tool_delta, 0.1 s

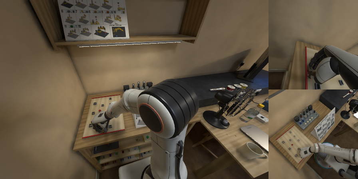R -259 687 372, -3 100 -3, -97 -2 26, 16, tips 22 43 177, 34 82 178, 9 80 178, -14 57 89, -30 56 80. Base. Camera 1545, 0 61 80, 100 0 0

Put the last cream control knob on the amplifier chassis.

R501501506498500500485t500506499i500499500m500498499r500500497l500500497 B500500500
